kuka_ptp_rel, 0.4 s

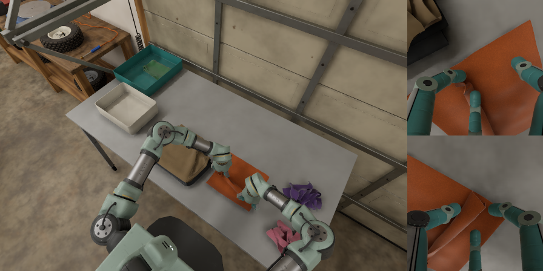R joints 98 23 -114 99 -115 79 55, 514 -95 859, 10 0 -99, -99 0 -10, 47, tips 0 -33 147, 27 15 146, -27 16 146. L joints 102 17 -126 87 -104 64 51, 577 100 851, 17 0 -98, 98 -1 17, 60, tips 0 66 146, 21 -12 146, -21 -12 146. Torso joints 342. Base. Camera 88 -130 1959, 45 33 -83, 58 -81 0

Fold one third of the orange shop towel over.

R: PTP_REL {A1 -1.32, A2 -0.32, A3 -0.31, A4 -0.70, A5 -0.87, A6 -0.81, A7 0.45}
R: GRIP(49.0)
